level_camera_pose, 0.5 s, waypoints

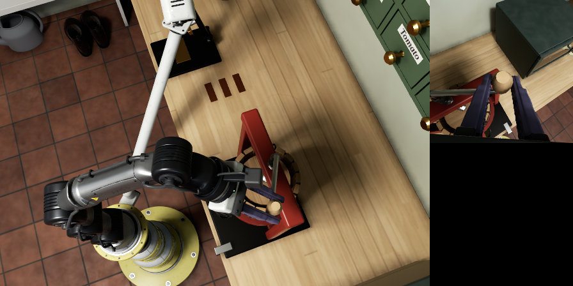R 101 713 107, 70 70 -18, -26 1 -97, 27. Camera 1207, -1 95 31, 100 1 0
R525678277570570482474501403027

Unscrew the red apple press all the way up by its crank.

R534678277572567480473500404022
